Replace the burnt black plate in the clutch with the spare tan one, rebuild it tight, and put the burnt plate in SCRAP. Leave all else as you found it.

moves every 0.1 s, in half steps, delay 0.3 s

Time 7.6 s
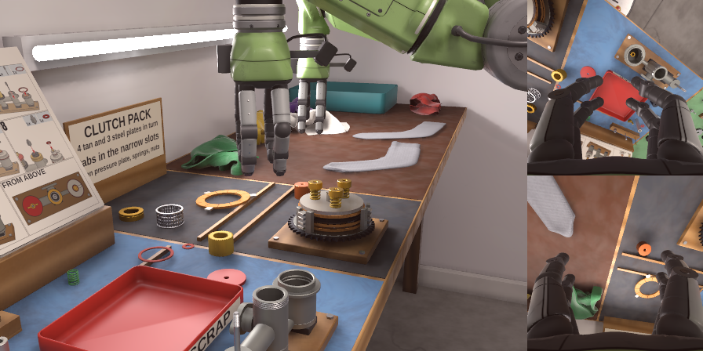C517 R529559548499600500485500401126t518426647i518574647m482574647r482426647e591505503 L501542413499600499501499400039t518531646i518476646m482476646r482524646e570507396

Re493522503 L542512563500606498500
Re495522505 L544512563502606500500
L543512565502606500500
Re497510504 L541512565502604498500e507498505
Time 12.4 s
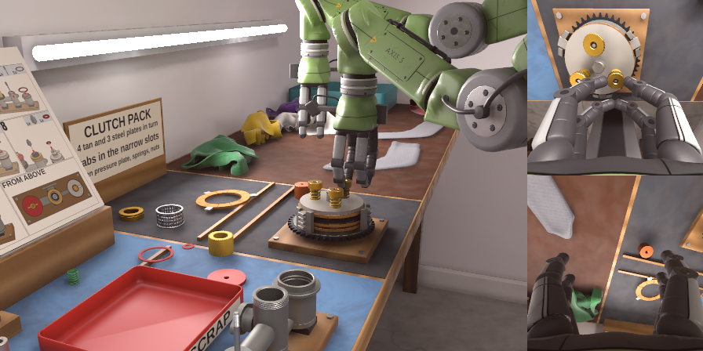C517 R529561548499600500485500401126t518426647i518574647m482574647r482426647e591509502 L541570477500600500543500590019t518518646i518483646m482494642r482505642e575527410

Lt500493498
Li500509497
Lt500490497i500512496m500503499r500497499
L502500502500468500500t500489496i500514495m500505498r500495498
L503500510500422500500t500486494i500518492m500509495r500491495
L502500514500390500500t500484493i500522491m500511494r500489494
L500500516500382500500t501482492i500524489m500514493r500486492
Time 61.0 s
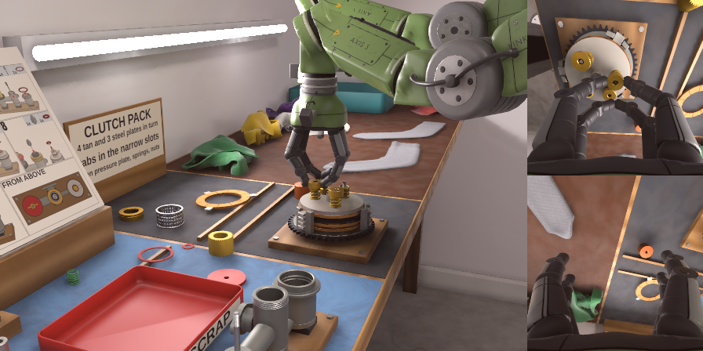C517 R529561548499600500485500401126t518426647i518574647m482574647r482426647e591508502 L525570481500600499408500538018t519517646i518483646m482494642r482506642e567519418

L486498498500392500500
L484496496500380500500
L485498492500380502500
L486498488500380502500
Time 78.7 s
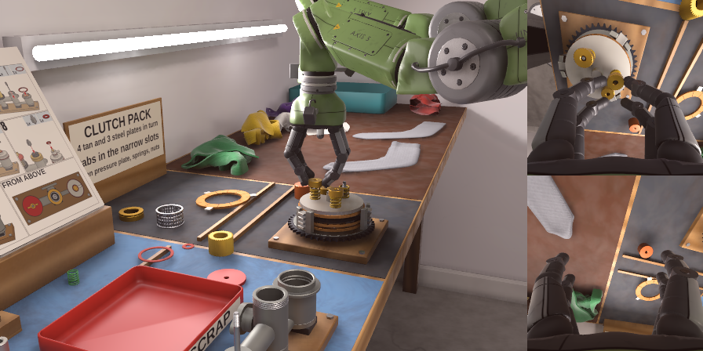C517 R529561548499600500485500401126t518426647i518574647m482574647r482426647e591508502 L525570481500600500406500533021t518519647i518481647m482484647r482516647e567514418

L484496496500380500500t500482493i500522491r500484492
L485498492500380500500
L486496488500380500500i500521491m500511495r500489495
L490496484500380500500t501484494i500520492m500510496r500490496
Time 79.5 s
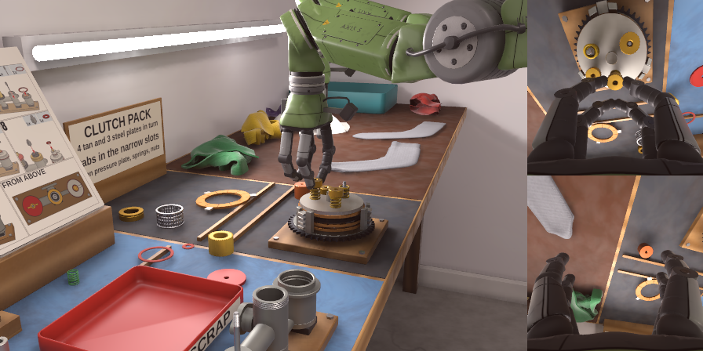C517 R529561548499600500485500401126t518426647i518574647m482574647r482426647e591508502 L520569479501600500450500413018t518516647i518483646m482494643r482506643e566508418

L507496481500380500500t500490496i500513495m500503499r500497499
L511496481500380500500t500491497i500512496m500502499r500498499
L512496484500382500500t500492497i500510497m500501500r500499500
L512496490500410500500i500510497m500499500r500501500
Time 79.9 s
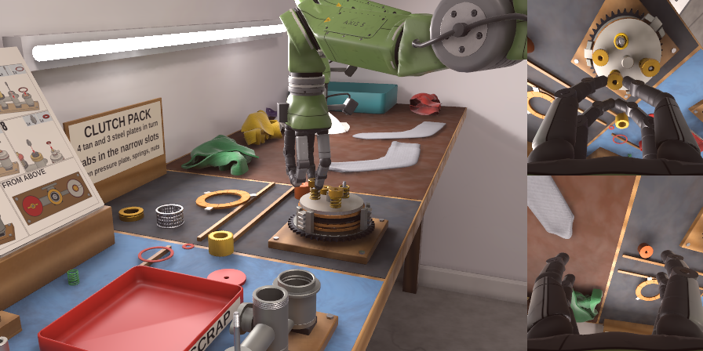C517 R529561548499600500485500401126t518426647i518574647m482574647r482426647e591508502 L519569476500600500533500406018t518516647i518482646m482494644r482506643e567505415

L509496493500450500500t500493497i500509497
L505496497500480500500t500494498i500508497m500498500r500502500
Li500509497m500499500r500501500
Lt500491497i500512496m500503499r500497499e500552498
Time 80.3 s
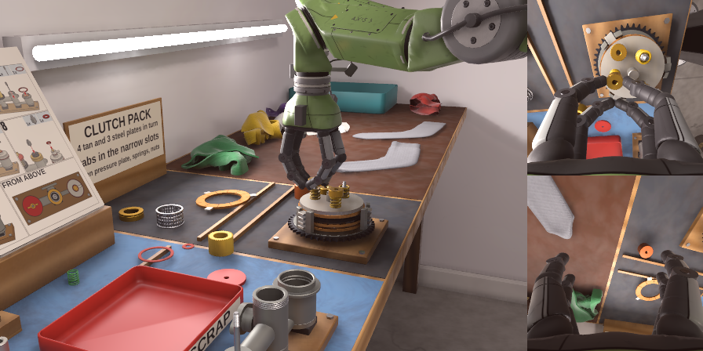C517 R529561548499600500485500401126t518426647i518574647m482574647r482426647e591508502 L521569473500600500587500451019t518516647i518482647m482493644r482508644e569502413

Lt500489496i500515495m500506498r500494498
Li500515494
L501490494502504500500t500491497i500513495m500503499r500497499e501508496
L499480492502510500500t500492497i500511496m500501500r500499500
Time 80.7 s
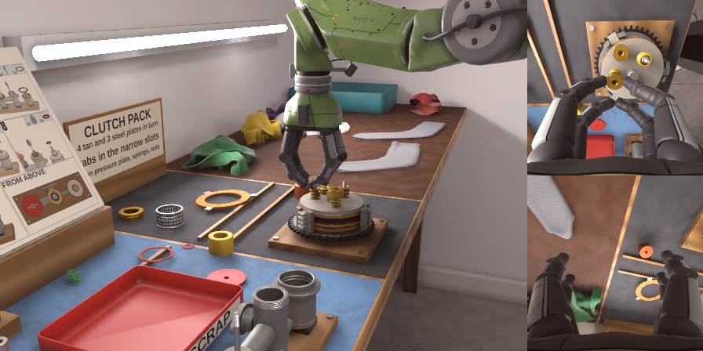C517 R529561548499600500485500401126t518426647i518574647m482574647r482426647e591508502 L522569473500600500590500456019t518516647i518482647m482493644r482507643e569502412

L494480483500528500500t500493497i500510497m500499500r500501500
L490488472500548500500i500509497r500501500
L487502464500558500500t500494498m500499500r500501500
L489512464500558500500t500492497i500511496m500501499r500499499
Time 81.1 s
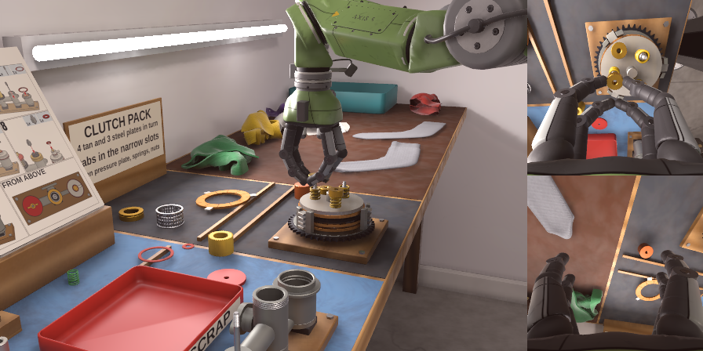C517 R529561548499600500485500401126t518426647i518574647m482574647r482426647e591509502 L521566472500600501587500451018t518516647i518482647m482493644r482507644e569504412

L493524477500542500500t500490496i500515494m500505498r500495498
L498540488t500489496
L500540498i500516494m500506498r500494498
L500530498m500505498r500495498
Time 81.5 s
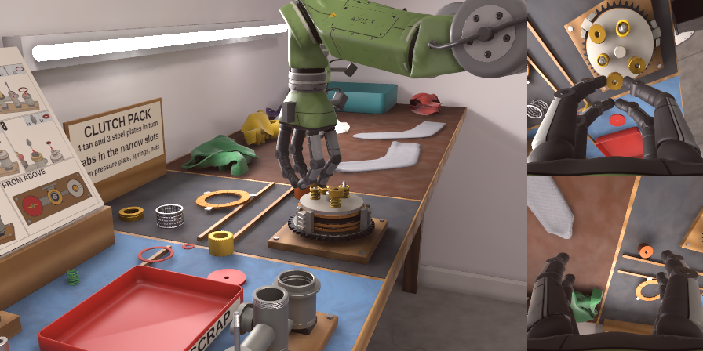C517 R529561548499600500485500401126t518426647i518574647m482574647r482426647e591509502 L519567466500600501561500421019t518517647i518482647m482493643r482508643e570506409

L502516498i500515495m500504498r500496498
L502506498t500490496i500514495
Lm500503499r500497499
Li500513495e497546504
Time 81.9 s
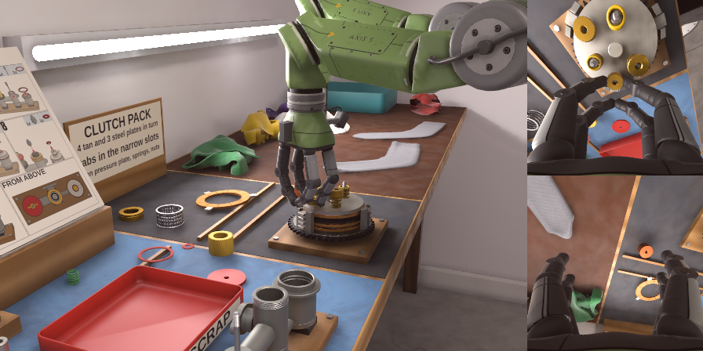C517 R529561548499600500485500401126t518426647i518574647m482574647r482426647e591509502 L518575465500600500558500419018t518516647i518482646m482494643r482506643e570509408

Li500514495
hold
Lt500491497i500512496
Lt500496498i500506498m500501499r500499499
Lt500501500i500499500m500499500r500501500
Lt500501500
Lt500501500i500498500m500498500r500502500
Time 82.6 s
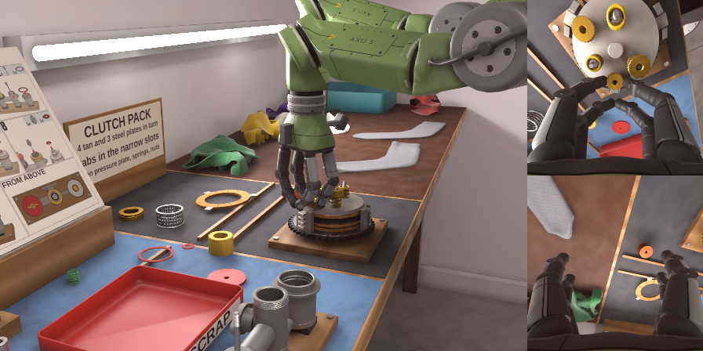C517 R529561548499600500485500401126t518426647i518574647m482574647r482426647e591509502 L518575465500600500558500419018t518516647i518482646m482494644r482507643e570509408

Lt500502500i500498500m500498500r500502500
Lt500504500i500497500m500496500r500504500
Lt500507500i500493500m500487502r500512502
Li500495500m500486503r500513503
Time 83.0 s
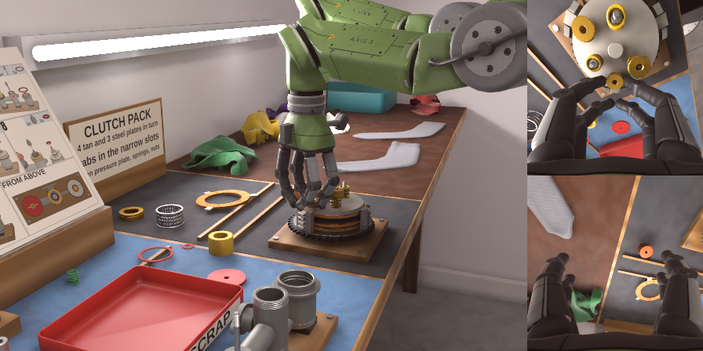C517 R529561548499600500485500401126t518426647i518574647m482574647r482426647e591509502 L518575465500600500558500419023t518518647i518480647m482492644r482508643e570509408

Li500498500m500489502r500511502
Lm500494501r500507501
hold
hold
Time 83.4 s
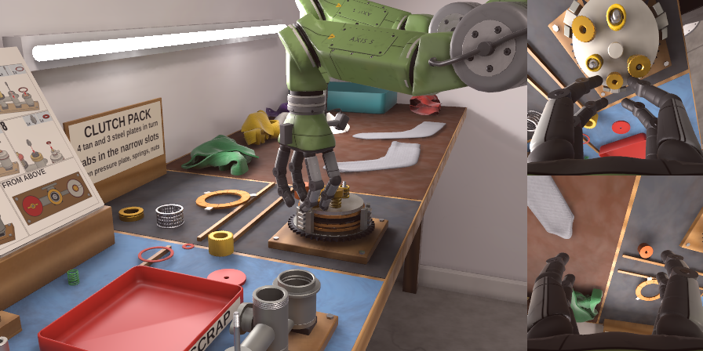C517 R529561548499600500485500401126t518426647i518574647m482574647r482426647e591509502 L518575465500600500558500419035t518525647i518474647m482479646r482521646e570509408

L502488498m500499501
L502474498e498500502
L506460499500510500500m500499500
L514452500500522500500
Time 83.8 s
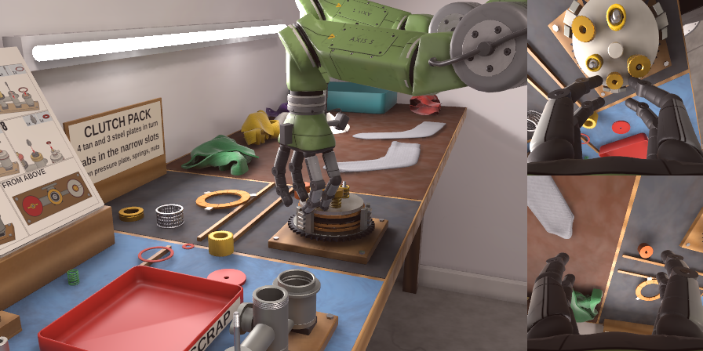C517 R529561548499600500485500401126t518426647i518574647m482574647r482426647e591509502 L518574465500600500558500419035t518526647i518475647m482476646r482525646e570509408

L524462501500538500500
L535484499498554500500
L535500499500556500500
L528512500500546500500t500498500i500501500m500501500
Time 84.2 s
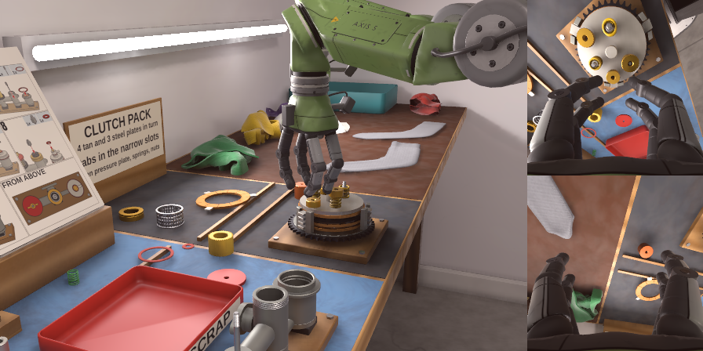C517 R529561548499600500485500401126t518426647i518574647m482574647r482426647e591509502 L520567466500600501549501413035t518526647i518475647m482475647r482525646e571508408

L518520499500528500500t500492500i500507500m500507500r500494501
L508524499500512500500t500494500i500511500m500510500r500490501
L502518498t500494500i500505500m500505500r500494500
L500508498t500495500i500501500m500505500r500494500
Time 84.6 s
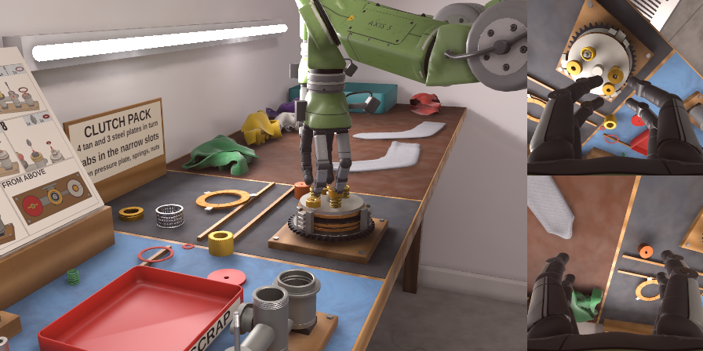C517 R529561548499600500485500401126t518426647i518574647m482574647r482426647e591509502 L526567466500600500516500401033t518524647i518475647m482476647r482525646e574509405

Lt500496499i500506498m500504499r500496498
Lt500491496i500515494m500512495r500487495
Lt500486493i500524490m500519491r500481491
Lt500485493i500525489m500517492r500483492
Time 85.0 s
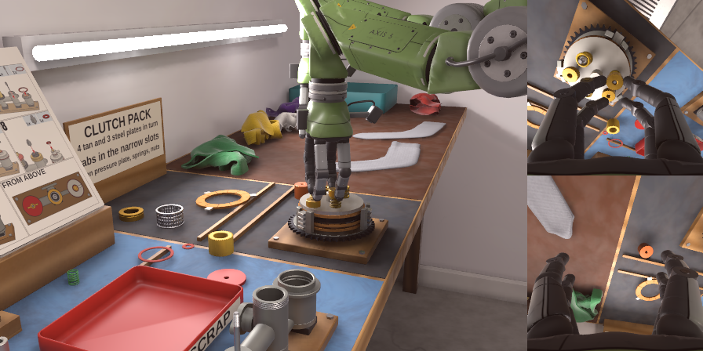C517 R529561548499600500485500401126t518426647i518574647m482574647r482426647e591509502 L527571466500600500513500401021t518517647i518480647m482484647r482516647e574511405

Lt500484493i500527489m500513494r500487494
L503498494500468500500t500481492i500529486m500515492r500485492
L506498487500422500500m500515493
L508498483500394500500i500528487m500514493r500486493
